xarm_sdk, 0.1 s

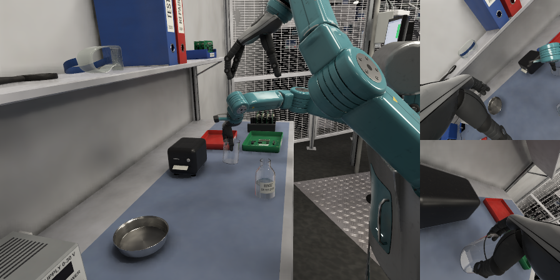R 659 -266 980, 0 0 -100, 45 -89 -1, 60, tips 15 8 125, 21 81 125, 4 86 125. L 504 86 1303, 0 0 -100, -100 0 0, 96, tips 15 12 123, 21 -106 124, 4 -106 125. Camera 407 786 1362, 29 -90 -31, -96 -28 -6
right.set_servo_cartesian([658.7, -265.7, 979.7, -179.7, 0.1, 26.5])
right.set_gripper_position(533)
right.move_thumb(14.9, 8.1, 124.5)
right.move_index(21.3, 80.8, 125.2)
right.move_middle(4.1, 85.6, 125.3)
left.set_servo_cartesian([503.5, 85.8, 1303.4, -179.8, 0.0, -90.0])
left.set_gripper_position(850)
left.move_thumb(15.2, 12.0, 123.1)
left.move_index(21.2, -105.7, 124.2)
left.move_middle(4.1, -106.2, 125.3)

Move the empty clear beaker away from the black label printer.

right.set_servo_cartesian([651.6, -251.0, 979.3, -180.1, 0.2, 18.7])
right.set_gripper_position(404)
right.move_thumb(14.8, 27.0, 122.6)
right.move_index(20.4, 71.9, 124.3)
right.move_middle(3.9, 75.8, 123.4)
left.set_servo_cartesian([503.3, 85.7, 1303.3, -179.8, 0.0, -90.0])
